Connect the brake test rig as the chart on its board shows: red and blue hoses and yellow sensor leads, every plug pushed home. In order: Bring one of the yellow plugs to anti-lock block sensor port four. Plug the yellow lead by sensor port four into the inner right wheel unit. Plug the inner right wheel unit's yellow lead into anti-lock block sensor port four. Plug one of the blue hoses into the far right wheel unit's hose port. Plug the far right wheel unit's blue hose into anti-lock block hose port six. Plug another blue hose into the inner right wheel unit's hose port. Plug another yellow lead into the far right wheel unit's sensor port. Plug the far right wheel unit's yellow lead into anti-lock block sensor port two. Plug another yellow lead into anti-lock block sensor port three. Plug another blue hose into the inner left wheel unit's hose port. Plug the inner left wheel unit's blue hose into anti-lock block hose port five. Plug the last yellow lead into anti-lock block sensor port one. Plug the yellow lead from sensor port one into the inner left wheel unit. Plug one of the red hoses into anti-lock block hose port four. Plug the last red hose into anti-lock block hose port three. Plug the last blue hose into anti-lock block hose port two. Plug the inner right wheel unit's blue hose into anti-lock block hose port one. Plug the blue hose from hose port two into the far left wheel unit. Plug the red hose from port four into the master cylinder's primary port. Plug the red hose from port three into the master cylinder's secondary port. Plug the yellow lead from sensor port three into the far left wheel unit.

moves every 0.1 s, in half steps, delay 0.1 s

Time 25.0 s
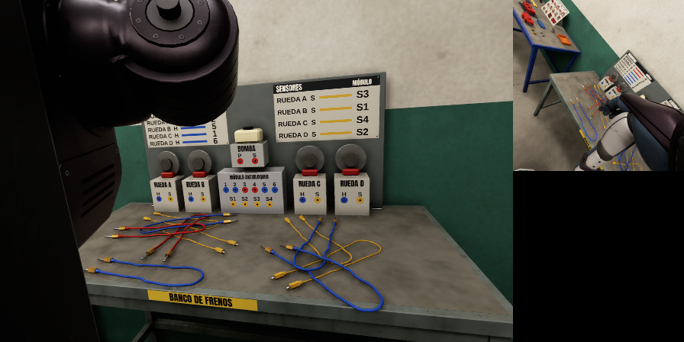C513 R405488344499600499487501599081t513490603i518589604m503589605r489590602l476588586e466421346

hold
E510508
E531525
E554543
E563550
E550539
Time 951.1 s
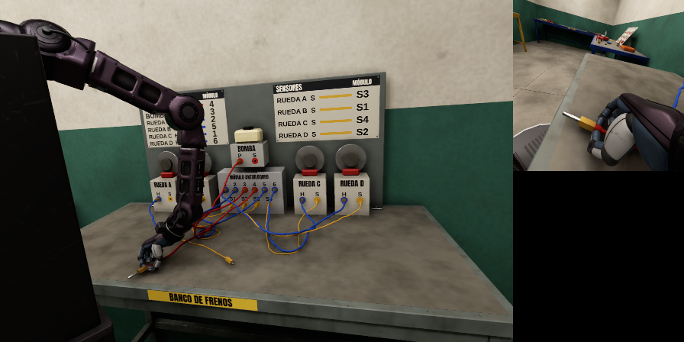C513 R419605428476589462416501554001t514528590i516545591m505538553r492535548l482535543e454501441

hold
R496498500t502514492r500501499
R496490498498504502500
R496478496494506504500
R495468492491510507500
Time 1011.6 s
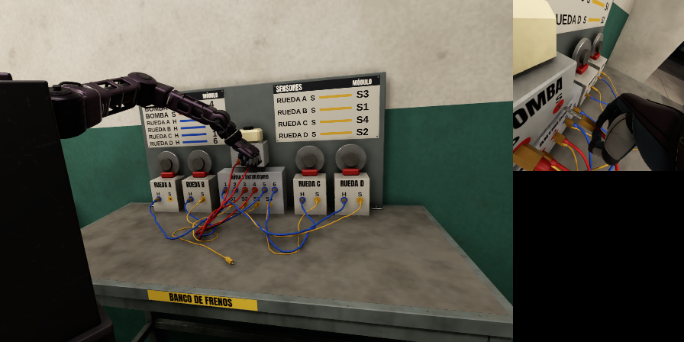C513 R493554501495595531595514473000t514530591i516545592m505538553r492536547l482535543e412480485

R500502502
R498504502
R498504502
R498504500
R498504500
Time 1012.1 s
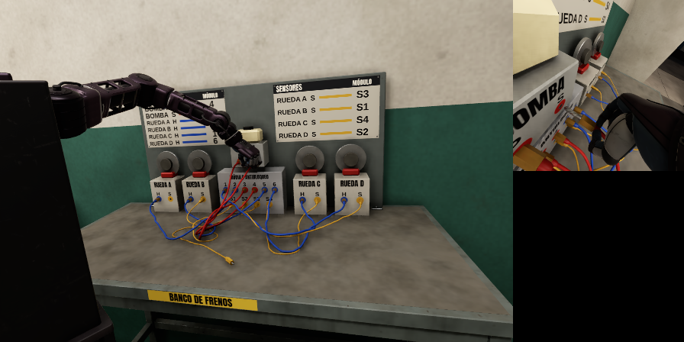C513 R493555502496595531595514473000t514530591i516545592m505538553r492536547l482535543e412481485

hold
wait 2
R498498498
R498498500
hold
R496498502
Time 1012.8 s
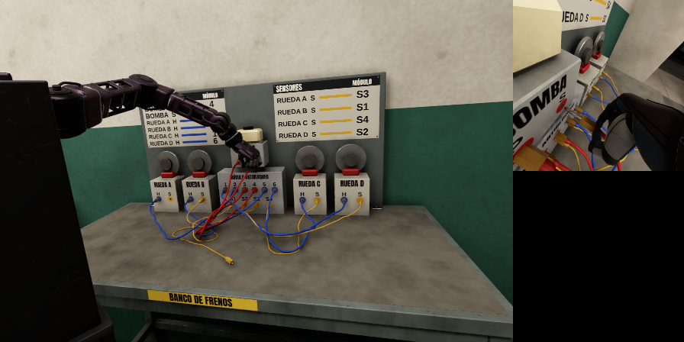C513 R493555502495595531595514473000t514530591i516545592m505538553r492536547l482535543e412482485

hold
R498498502
hold
R500498500
R500498500
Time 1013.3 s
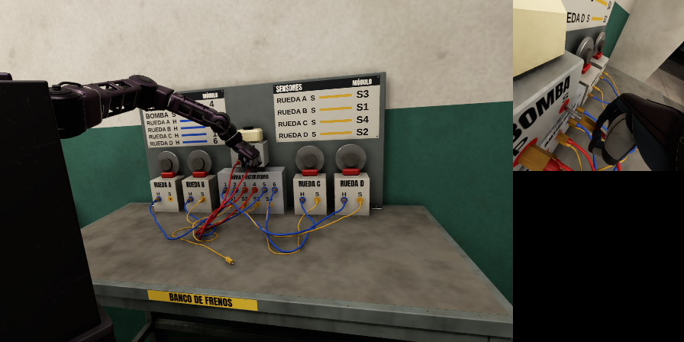C513 R493555503495595531595514473000t514530591i516545592m505538553r492536547l482535543e412482485

R500498502
hold
R498500502
hold
R500500502
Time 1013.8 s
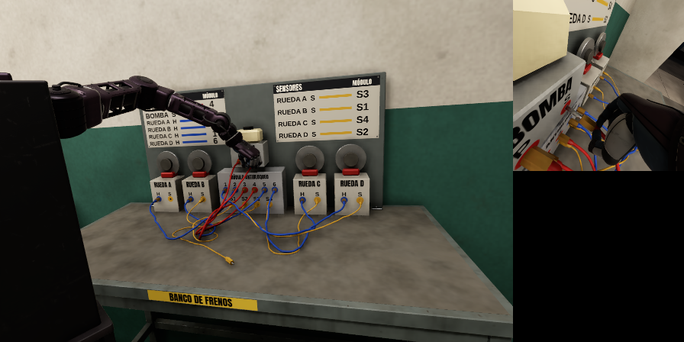C513 R493556504496595532595514473000t514530591i516545592m505538553r492536547l482535543e412483485

hold
hold
R498498500
hold
hold
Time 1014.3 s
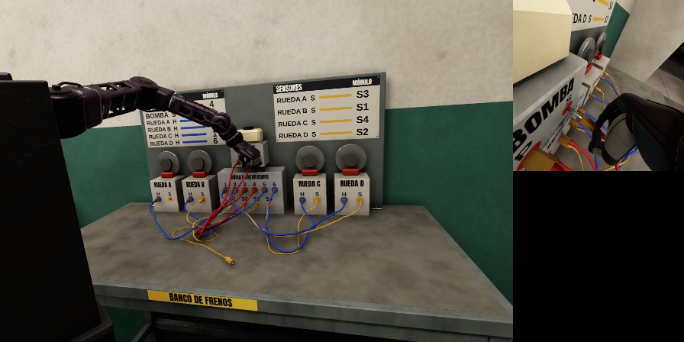C513 R493556504495595532595514473000t514530591i516545592m505538553r492536547l482535543e412484485

hold
R498496498502500500500
R500494500506500499500
R500492500510500499500
R500492500512500501500
R498492502510500501500e515480491
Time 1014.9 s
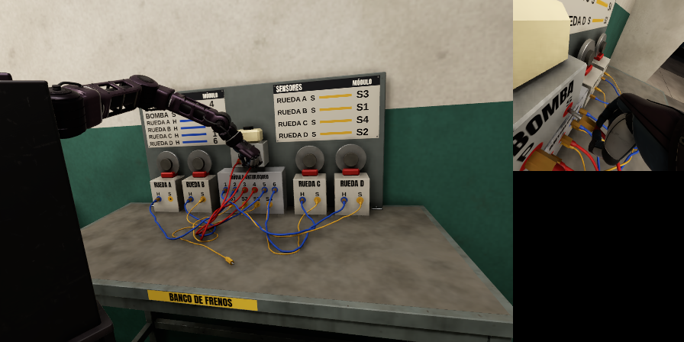C513 R494555505496594535595514473000t514530591i516545592m505538553r492536547l482535543e413482485

R498492502510500499500e515480491
R498492502512500499500e513484493
R498492502512500499500e512486495
R498494502508500499500
hold
